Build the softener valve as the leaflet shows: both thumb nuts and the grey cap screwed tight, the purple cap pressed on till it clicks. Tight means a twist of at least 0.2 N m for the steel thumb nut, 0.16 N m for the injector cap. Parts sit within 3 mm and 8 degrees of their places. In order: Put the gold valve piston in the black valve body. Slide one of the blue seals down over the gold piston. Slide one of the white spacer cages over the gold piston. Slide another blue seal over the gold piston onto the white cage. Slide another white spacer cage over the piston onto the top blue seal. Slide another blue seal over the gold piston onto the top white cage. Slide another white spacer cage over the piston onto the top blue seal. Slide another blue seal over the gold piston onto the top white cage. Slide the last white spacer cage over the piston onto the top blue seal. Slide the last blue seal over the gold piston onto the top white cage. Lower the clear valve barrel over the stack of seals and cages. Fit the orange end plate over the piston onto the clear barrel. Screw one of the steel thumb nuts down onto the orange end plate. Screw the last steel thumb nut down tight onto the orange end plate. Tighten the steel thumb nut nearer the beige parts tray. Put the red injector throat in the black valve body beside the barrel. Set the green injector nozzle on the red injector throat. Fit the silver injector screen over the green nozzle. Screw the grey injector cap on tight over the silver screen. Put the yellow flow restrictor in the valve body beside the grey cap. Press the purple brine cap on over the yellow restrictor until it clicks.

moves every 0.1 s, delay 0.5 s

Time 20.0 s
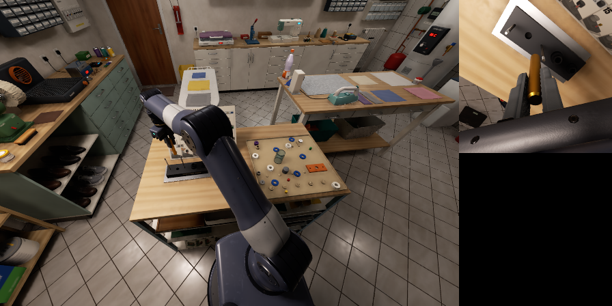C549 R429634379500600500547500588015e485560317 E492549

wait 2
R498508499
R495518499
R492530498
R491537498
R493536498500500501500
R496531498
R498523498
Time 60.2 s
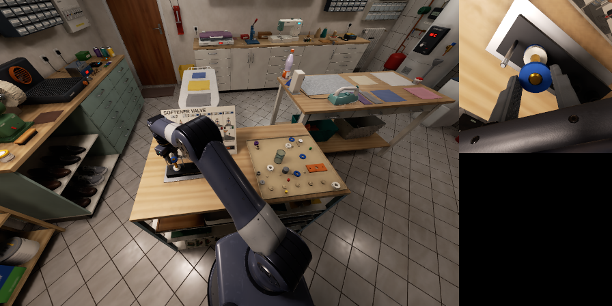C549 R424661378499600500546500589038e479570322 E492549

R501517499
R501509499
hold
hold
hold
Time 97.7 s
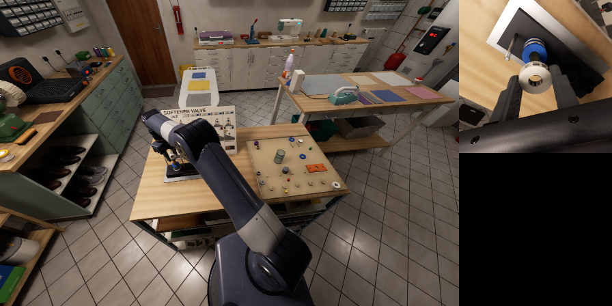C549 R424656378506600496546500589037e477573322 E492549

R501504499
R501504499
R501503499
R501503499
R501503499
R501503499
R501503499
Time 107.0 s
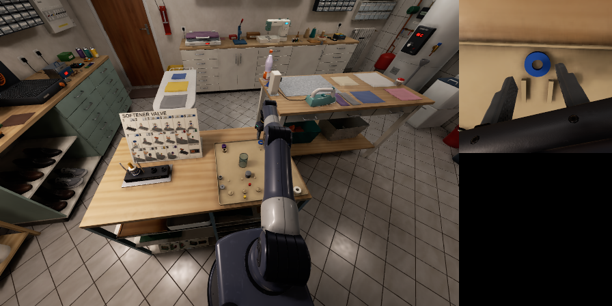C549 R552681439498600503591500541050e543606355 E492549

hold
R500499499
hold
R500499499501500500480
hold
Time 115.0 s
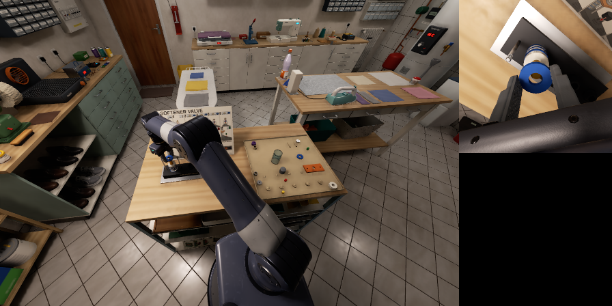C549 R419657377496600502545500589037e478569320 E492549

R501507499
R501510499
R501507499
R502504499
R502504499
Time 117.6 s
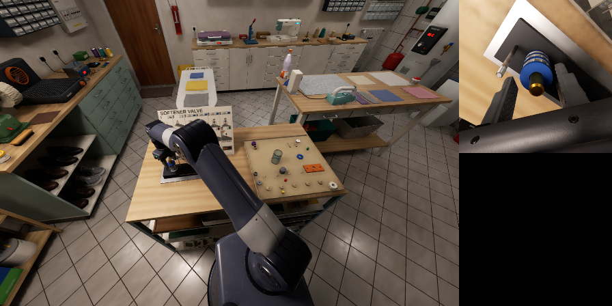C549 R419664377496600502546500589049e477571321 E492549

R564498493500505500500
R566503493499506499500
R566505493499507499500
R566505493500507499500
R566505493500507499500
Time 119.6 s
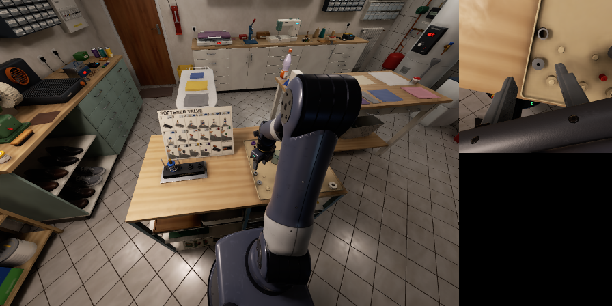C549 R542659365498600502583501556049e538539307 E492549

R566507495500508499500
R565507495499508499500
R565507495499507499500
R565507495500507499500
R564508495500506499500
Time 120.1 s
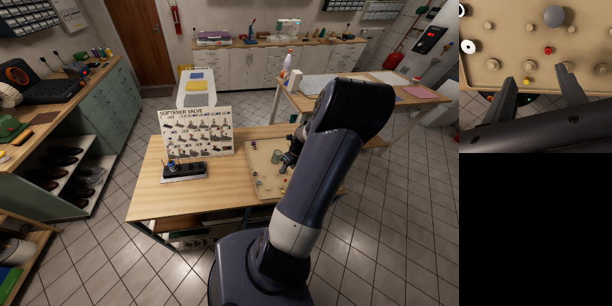C549 R578663362499600501591501542049e554543309 E492549

R560511495500505499500
R555515495500505499500
R542519497500504499500
R529521498
R514519499
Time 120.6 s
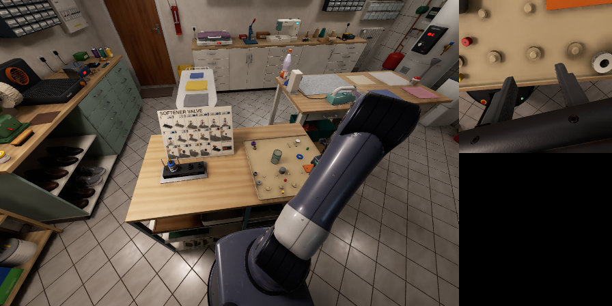C549 R613667359499600501596501528049e573553311 E492549

R504513500
R501506500
hold
hold
hold
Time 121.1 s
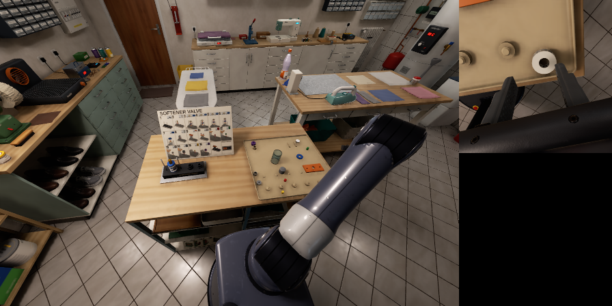C549 R637676356500600500598500522049e587566314 E492549

hold
R498500500
R497500500
hold
hold
R499499500
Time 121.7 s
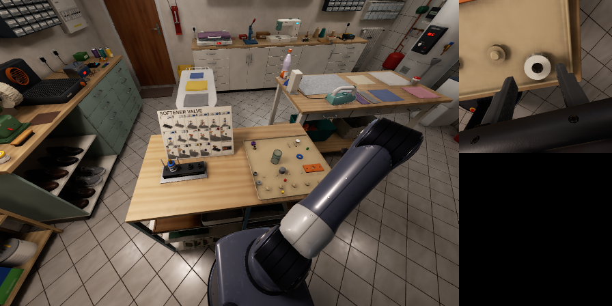C549 R637679357500600501597500522049e587567314 E492549

hold
R499501499
R501507498
R503514497
R503518498500501500500
R501519499
R500515499500500500500
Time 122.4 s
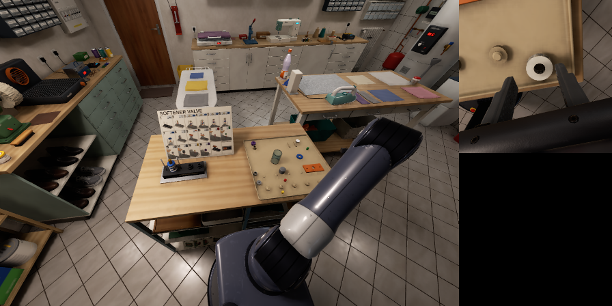C549 R637679357500600501597500522049e587567314 E492549

R499510499
R499504499
R499501499
hold
hold
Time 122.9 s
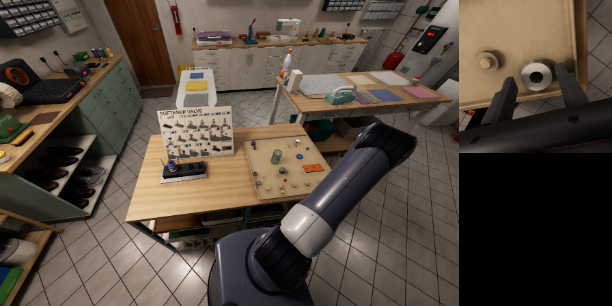C549 R638688356500600500598500522049e590572316 E492549

R499499500500500500480
hold
hold
hold
R500498499
R500489499
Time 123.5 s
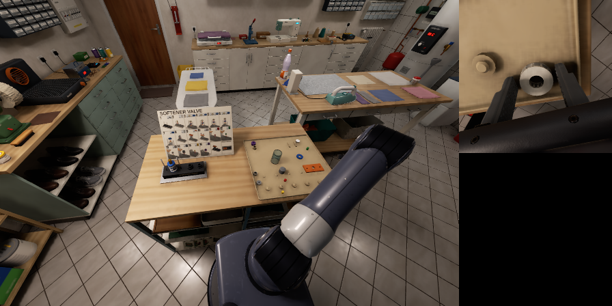C549 R638690356500600500598500522049e591573316 E492549

R498478499500500500490
R491468500
R480464501500499500500
R463467503500498500500
R449474505500496500500
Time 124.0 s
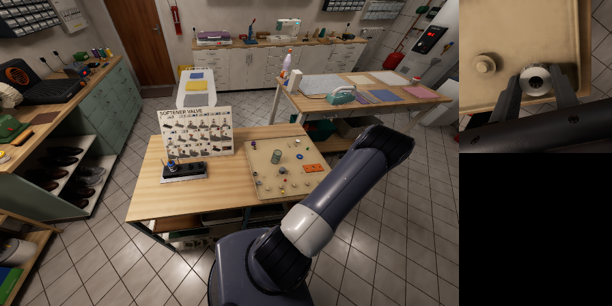C549 R638689356500600500598500522037e590572316 E492549

R441481506500495500500
R437486505500494501500
R437490505500494501500
R436492505500494500500
R437492505500493500500
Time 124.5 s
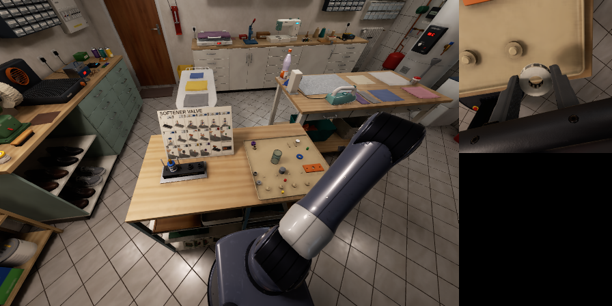C549 R626672357500600501597500524037e577557312 E492549

R436492506500492501500
R437492505500492501500
R438493505500492501500
R438493506500492501500
R436492506500491501500
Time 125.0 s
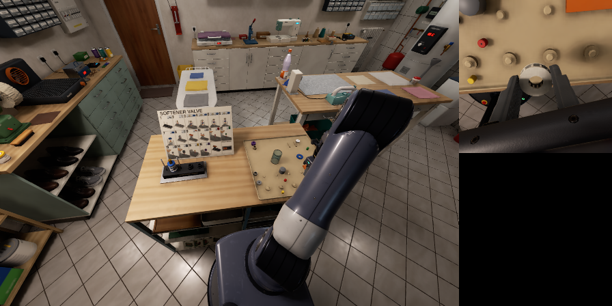C549 R591666360501600501594499535037e557545311 E492549

R437492506500491501500
R437492506500491501500
R437492506500491501500
R436492506500491501500
R437493507500491501500
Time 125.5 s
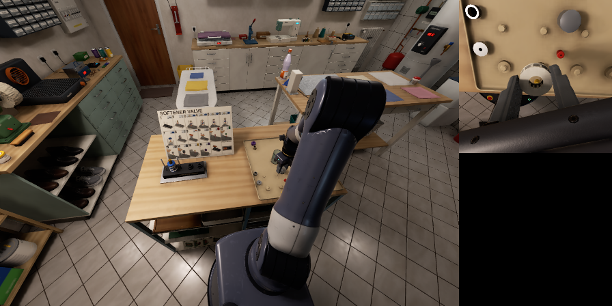C549 R556662364500600501587499549037e540540309 E492549

R437493507500491501500
R437492507500491501500
R437492507500491501500
R436492507500491500500
R436493507500492500500
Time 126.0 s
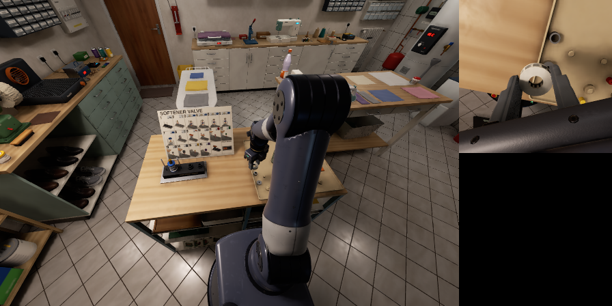C549 R521658367500600500577500564037e526539308 E492549

R437493506500492501500
R438492506500492501500
R437492507500493501500
R437492507500493501500
R437493506500493501500
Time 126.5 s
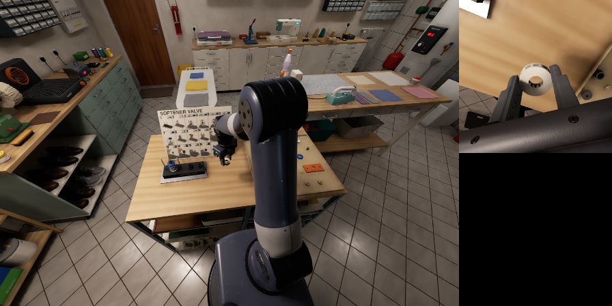C549 R486653370501600500565499576037e511543310 E492549

R438494505500494501500
R440497505500495501500
R444501505500495501500
R456508504
R469514503501498501500
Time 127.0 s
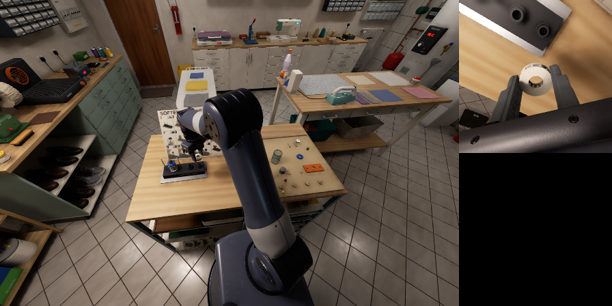C549 R451649374500600500554500584037e494552315 E492549

R483516502
R495514500
R500507500
hold
hold
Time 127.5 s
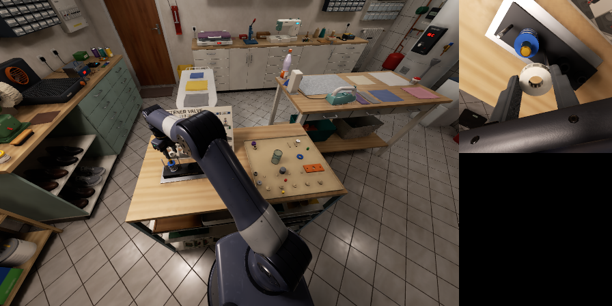C549 R422651377500600499547501588037e478569320 E492549

hold
hold
R502499499
R503499498
R503498498
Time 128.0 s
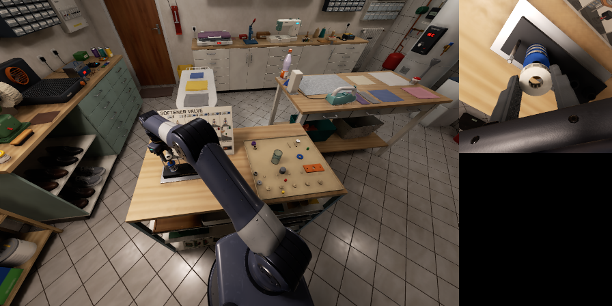C549 R418656377499600500546500589037e477571321 E492549

R502498499
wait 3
R502501499
R502503500
R501504500
R501504500
R501504499
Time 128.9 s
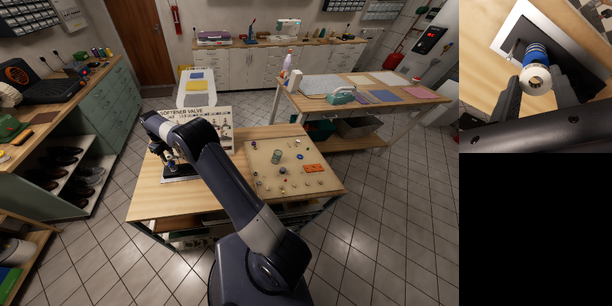C549 R419656377499600500546500589037e477571320 E492549

R501504499
R501504499
R501504499
R501503499
R501503499
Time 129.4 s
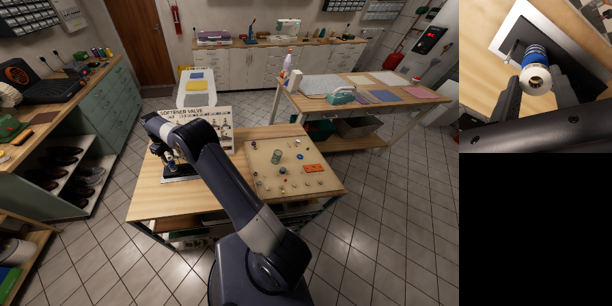C549 R419658377499600500546500589037e477572321 E492549

R501504499
R501504499
R501504499
R501504499
R501504500
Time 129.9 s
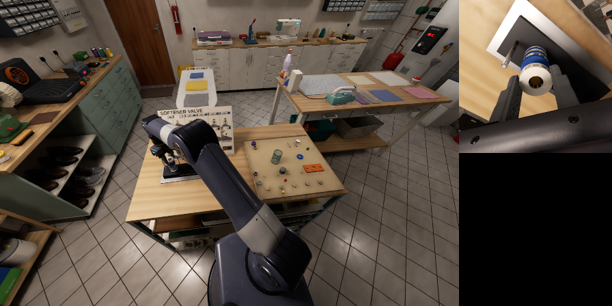C549 R419661377499600500546500589037e476572321 E492549

R501504500
R502504499
R502503499
R501501499
hold
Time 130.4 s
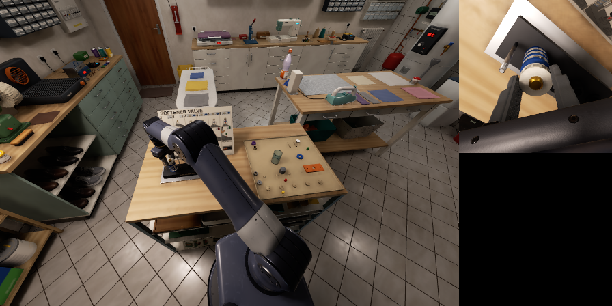C549 R419664377499600500546500589037e476574322 E492549

hold
R501500499500500500515
R501500499500500500513
hold
hold
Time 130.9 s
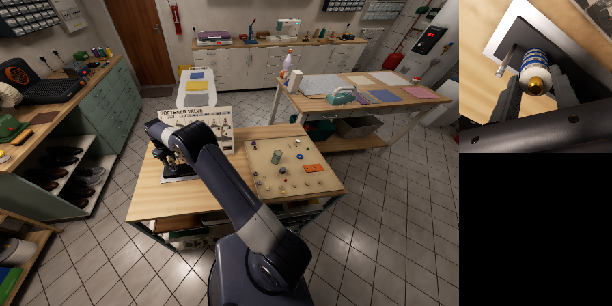C549 R419666377499600500546500589037e475574322 E492549

R501494499
R501485499
R503475500
R509467501
R520466503
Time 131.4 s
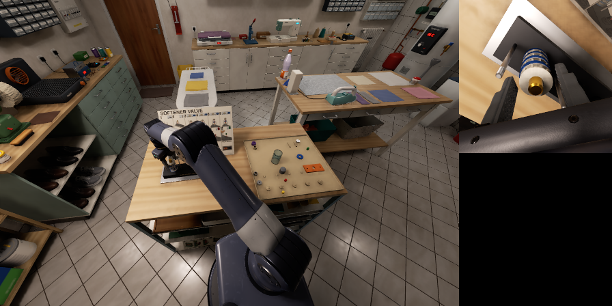C549 R419666377499600500546500589050e475574322 E492549

R538474505500501500500
R553485507500503500500
R562495508500504500500
R564502509499505500500
R564505509499505499500
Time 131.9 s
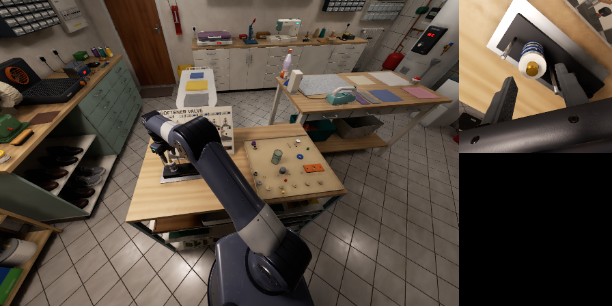C549 R423653378499600500546500589050e480567320 E492549

R565506509500506499500
R566507509501506500500
R566507510500506500500
R564507510500507499500
R565507509500507499500
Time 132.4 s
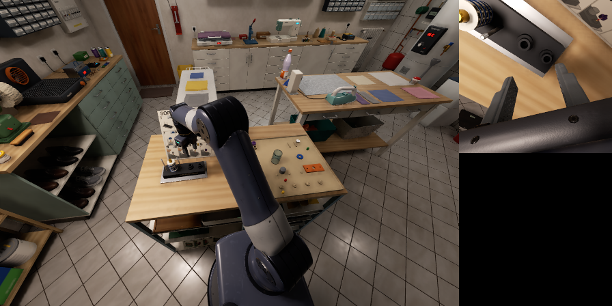C549 R455651383499600500553501585050e497554319 E492549

R565507508500507500500
R564507509500507500500
R564507510500507499500
R563508510500507499500
R564508509500508499500
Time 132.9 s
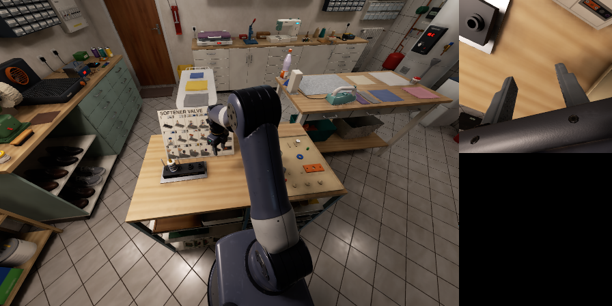C549 R491655389499600500563500578050e514549321 E492549

R565507509500508499500
R563507509500507500500
R563507510501507500500
R564507510501507499500
R564508509500507499500
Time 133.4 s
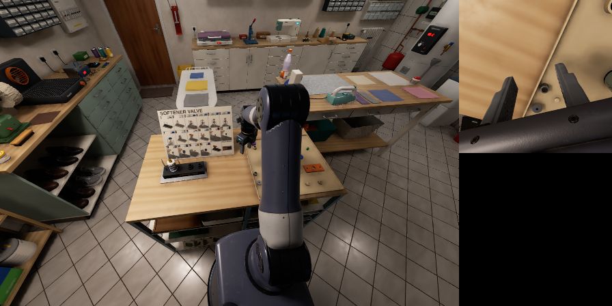C549 R527660394499600500573501568050e529551326 E492549

R564508509500506499500
R563508510500506499500
R563508510500506500500
R564510509501505500500
R560512508501504499500
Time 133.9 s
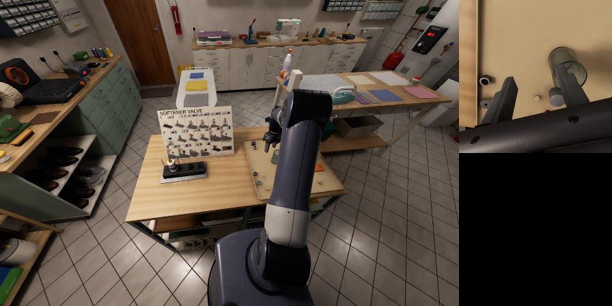C549 R562664400499600500582500557050e547558331 E492549

R552516508500504499500
R540520506
R527521504500502500500
R512517502
R504513500501500499500
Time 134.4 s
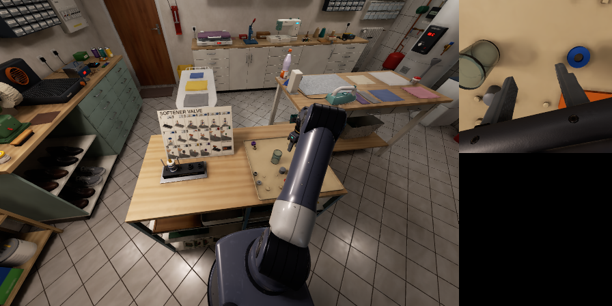C549 R597670405500600500587500549050e564573337 E492549

hold
hold
R499499499
hold
hold
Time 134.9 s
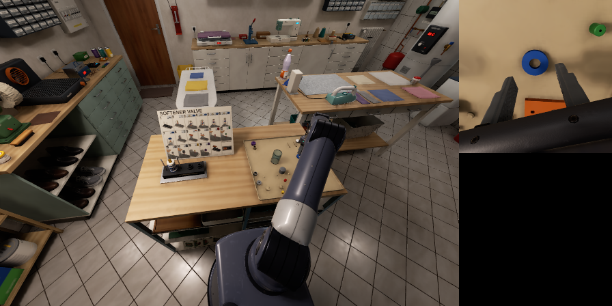C549 R610680407500600500589500546050e572586340 E492549

hold
R498499499
hold
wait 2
R500506499
R500514499
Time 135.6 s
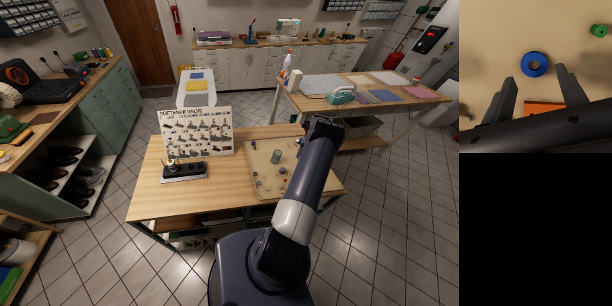C549 R610680407500600500589500546050e572586340 E492549

R499517499
R499516499
R500513499
R500509499
R500504499
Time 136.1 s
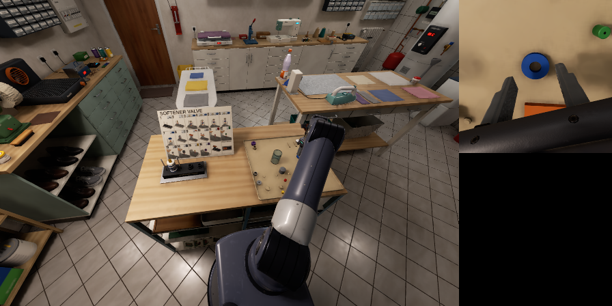C549 R610683407500600500589500546050e572588341 E492549

hold
hold
R499499499500500500480
hold
hold
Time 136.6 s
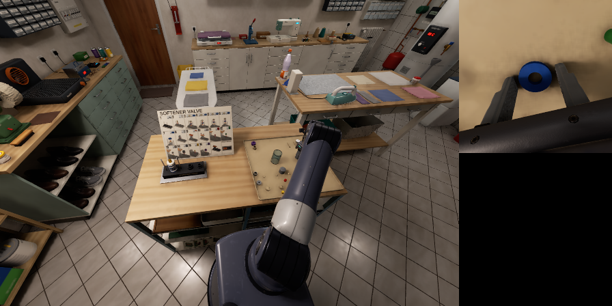C549 R610690407500600500589500546050e573592342 E492549

hold
R500497499
R500488499
R498478499500500500490
R490468497
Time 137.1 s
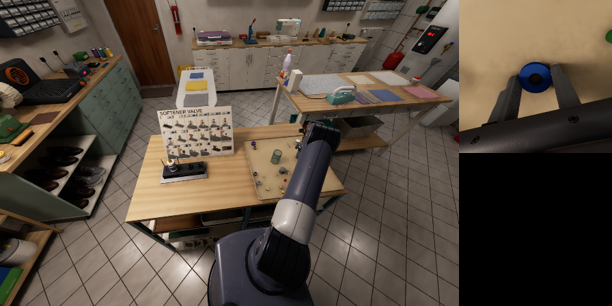C549 R609690407500600500589500546038e573592342 E492549

R479461496
R462463493500498500500
R447470490500496500500
R440478489500496500500
R438483489500496501500
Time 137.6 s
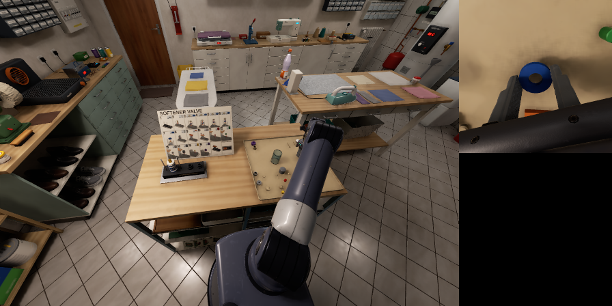C549 R608681407500600500589500546038e571585340 E492549

R436487489499495501500
R436488489499494500500
R435488488500494500500
R438489488500494501500
R438489489500493501500
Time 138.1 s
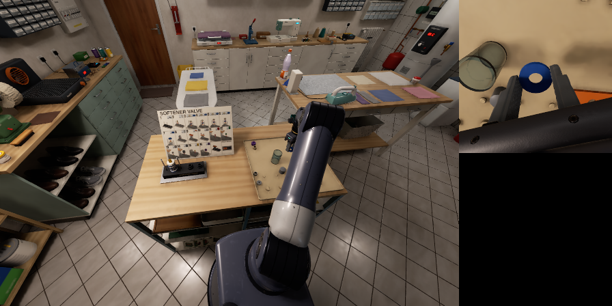C549 R580667403500600501586499552038e555564334 E492549

R437489490500493501500
R437489489500493501500
R437489489500493500500
R438489489500493500500
R437488489500493501500
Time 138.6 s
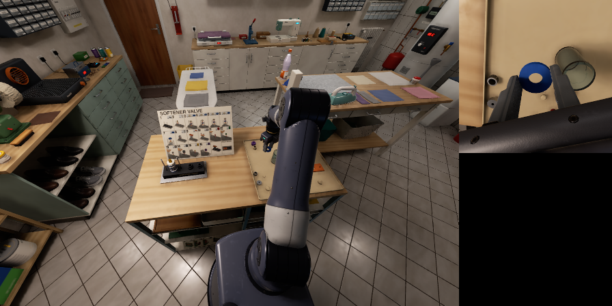C549 R544661397500600500579500562038e537553328 E492549

R437488489500492501500
R437489489500492501500
R436489489500493501500
R438489490500494500500
R437489489500493500500
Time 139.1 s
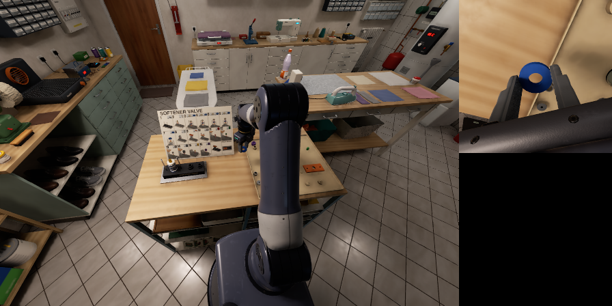C549 R509655391500600500570500571038e521548322 E492549

R438489489499493501500
R436489489499494501500
R438489490500494501500
R437490489500494501500
R438493489500495501500
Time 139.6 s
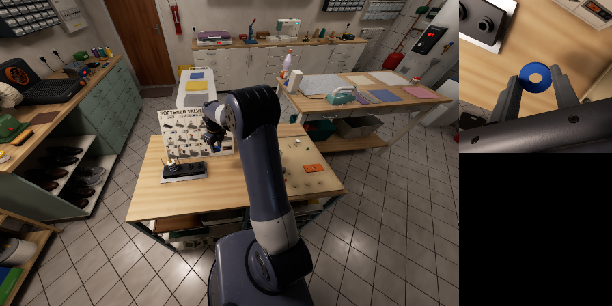C549 R474649386500600501559499581038e506549319 E492549

R440501490500496501500
R446509491500496501500
R460519493
R477525496501498500500
R490523498
